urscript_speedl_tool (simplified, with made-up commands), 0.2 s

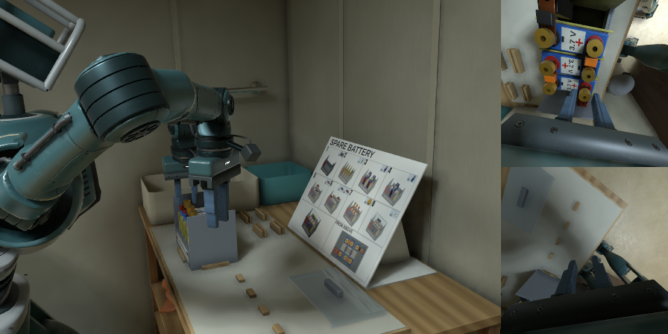R -74 289 813, -2 100 0, -43 -1 -90, 28. L -185 359 1169, -7 97 22, -96 -1 -27, 28. Base. Camera 1289, -1 23 97, 100 5 0

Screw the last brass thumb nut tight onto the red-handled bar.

right: speedl(in_tool([0.000, 0.000, 0.000, 0.00, 0.00, 0.00]), a=5)
right: rq_move(190)
left: speedl(in_tool([-0.006, 0.000, -0.003, 0.01, 0.39, -0.04]), a=5)
left: rq_move(190)
set_base([0.000, 0.000, 0.00])
